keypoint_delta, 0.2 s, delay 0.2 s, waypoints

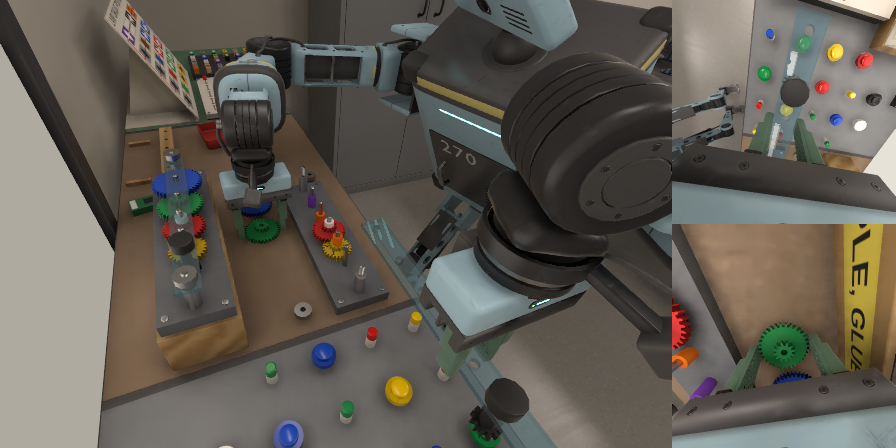R -119 445 484, 0 100 0, -93 0 -38, 66. L 132 286 155, 0 100 -1, -93 0 -38, 29. Base. Camera 458, 3 66 75, 100 -5 0

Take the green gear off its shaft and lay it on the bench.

R500500500511500505489500495 L500500500511501505489500496 B500500500
